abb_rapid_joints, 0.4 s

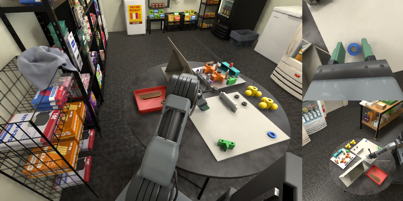R joints 77 52 77 -52 46 -80, 92 -611 40, -49 -38 -78, -62 79 0, 46. Torso joints 380. Base. Head -54 43. Camera -12 99 673, 43 -60 -68, -81 -58 0
MoveAbsJ [77.0,51.7,76.9,-51.6,46.1,-79.6], vmax, fine, tool0;
g_MoveTo 46.2;
Set_torso [379.5];
Set_base [0.0,0.0,0.0];
Set_head [-54.5,43.0];

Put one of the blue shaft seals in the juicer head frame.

MoveAbsJ [77.0,52.0,76.9,-51.8,45.9,-79.3], vmax, fine, tool0;
